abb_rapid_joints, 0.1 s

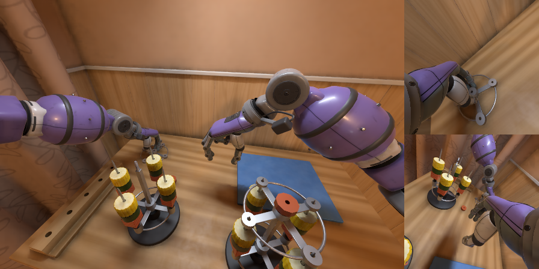R joints 93 39 -51 110 85 -81 -7, 469 -55 159, 0 0 -100, 34 94 0, 49, tips 15 14 125, 24 78 125, 6 79 125, -10 40 66. L joints -52 145 47 73 106 -24 10, 658 210 19, 0 0 -100, -92 38 0, 18, tips 15 -32 124, 24 -64 125, 6 -65 125, -10 -41 58. Torso joints 440. Base. Camera 171 0 441, 82 0 -57, 0 -100 0
T_ROB_R: MoveAbsJ [92.5,39.4,-51.3,110.3,85.4,-81.3,-6.6], vmax, fine, tool0;
T_ROB_R: g_MoveTo 49.2;
T_ROB_R: Set_thumb [15.2,14.4,124.7];
T_ROB_R: Set_index [23.8,78.2,125.2];
T_ROB_R: Set_middle [6.4,78.9,125.5];
T_ROB_R: Set_ring [-9.9,40.1,65.6];
T_ROB_L: MoveAbsJ [-52.0,144.6,46.7,72.8,106.3,-23.7,10.2], vmax, fine, tool0;
T_ROB_L: g_MoveTo 17.9;
T_ROB_L: Set_thumb [15.5,-31.6,123.9];
T_ROB_L: Set_index [23.7,-63.8,124.6];
T_ROB_L: Set_middle [5.6,-65.2,124.7];
T_ROB_L: Set_ring [-9.8,-41.1,58.1];
Set_torso [440.2];
Set_base [0.0,0.0,0.0];

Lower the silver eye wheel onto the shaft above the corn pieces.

T_ROB_R: MoveAbsJ [92.5,39.5,-51.3,110.3,85.4,-81.3,-6.6], vmax, fine, tool0;
T_ROB_R: g_MoveTo 49.0;
T_ROB_R: Set_thumb [15.3,15.1,124.7];
T_ROB_R: Set_index [23.8,77.7,125.2];
T_ROB_R: Set_ring [-9.9,40.1,65.7];
T_ROB_L: MoveAbsJ [-51.4,144.5,46.7,73.1,106.3,-24.1,10.3], vmax, fine, tool0;
T_ROB_L: g_MoveTo 3.3;
T_ROB_L: Set_thumb [17.2,-48.6,118.0];
T_ROB_L: Set_index [22.5,-56.2,122.3];
T_ROB_L: Set_middle [5.4,-55.9,121.0];
T_ROB_L: Set_ring [-9.8,-41.6,57.1];
